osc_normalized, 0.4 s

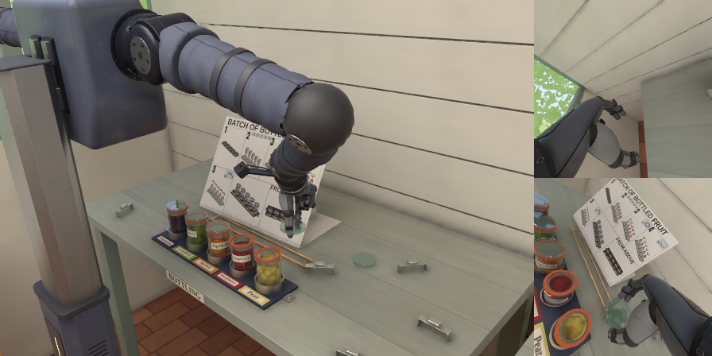R 319 -261 152, 1 0 -100, 82 58 1, 54, tips 15 8 124, 24 76 125, 7 77 125, -10 43 56, -22 42 51. L 368 470 320, 0 0 -100, -91 -42 0, 69, tips 16 -5 125, 23 -88 125, 7 -89 126, -10 -40 66, -21 -39 60. Base. Camera -391 -964 700, 62 68 -40, 72 -69 -6

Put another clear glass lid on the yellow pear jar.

[-0.351, 0.091, -0.123, -0.008, -0.002, 0.230, 0.19, 0.000, 0.000, 0.000, 0.000, 0.000, 0.000, 0.000, 0.000, 0.000, 0.000, 0.000, 0.000, 0.000, 0.000, 0.000, 0.000, 0.000, 0.000, 0.000, 0.000, 0.000, -0.44, 0.000, 0.000, 0.000, 0.000, 0.000, 0.000, 0.000, 0.000, 0.000, 0.000, 0.000, 0.000, 0.000, 0.000, 0.000, 0.000, 0.000, 0.000]
